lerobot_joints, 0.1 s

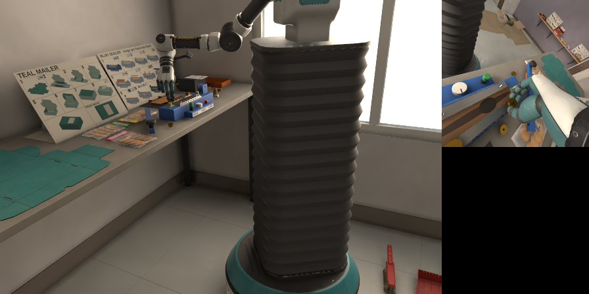R joints 29 30 59 63 -97 -96, 452 -387 867, 0 0 -100, 11 99 0, 16, tips 15 31 124, 24 61 125, 6 61 125, -10 42 59, -22 40 53. Torso joints 459. Base. Camera 397 1229 1277, -9 -92 -38, -99 12 -5
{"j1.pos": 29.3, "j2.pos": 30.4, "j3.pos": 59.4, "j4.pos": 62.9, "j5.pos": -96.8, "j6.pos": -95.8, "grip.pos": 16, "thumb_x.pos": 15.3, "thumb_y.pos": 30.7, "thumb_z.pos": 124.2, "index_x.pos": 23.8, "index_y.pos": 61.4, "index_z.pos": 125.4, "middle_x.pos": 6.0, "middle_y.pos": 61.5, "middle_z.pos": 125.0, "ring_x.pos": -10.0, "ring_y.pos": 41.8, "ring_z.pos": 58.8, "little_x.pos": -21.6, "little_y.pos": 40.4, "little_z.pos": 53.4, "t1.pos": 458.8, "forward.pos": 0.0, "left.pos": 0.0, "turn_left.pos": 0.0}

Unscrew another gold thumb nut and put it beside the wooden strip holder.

{"j1.pos": 35.8, "j2.pos": 27.7, "j3.pos": 50.3, "j4.pos": 56.8, "j5.pos": -103.1, "j6.pos": -109.1, "grip.pos": 1, "thumb_x.pos": 15.4, "thumb_y.pos": 32.9, "thumb_z.pos": 123.2, "index_x.pos": 23.7, "index_y.pos": 59.3, "index_z.pos": 124.4, "middle_x.pos": 6.1, "middle_y.pos": 60.6, "middle_z.pos": 124.9, "ring_x.pos": -10.0, "ring_y.pos": 41.8, "ring_z.pos": 59.7, "little_x.pos": -21.6, "little_y.pos": 40.4, "little_z.pos": 54.4, "t1.pos": 458.7, "forward.pos": -0.1, "left.pos": 0.0, "turn_left.pos": 0.0}
